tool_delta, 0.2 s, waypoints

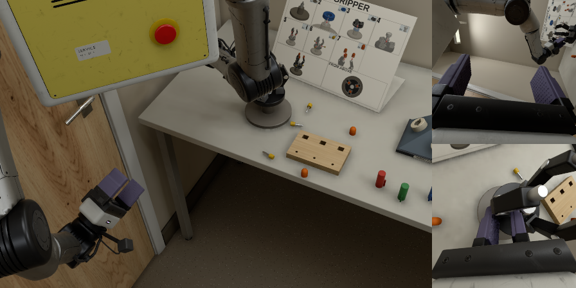R 36 970 1163, 75 66 8, 45 -42 -78, 20. L -262 810 646, 69 -37 62, 10 90 42, 94. Base. Camera 1100, -6 73 68, 100 9 0

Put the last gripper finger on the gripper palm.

R501500499501500501504 B500500500
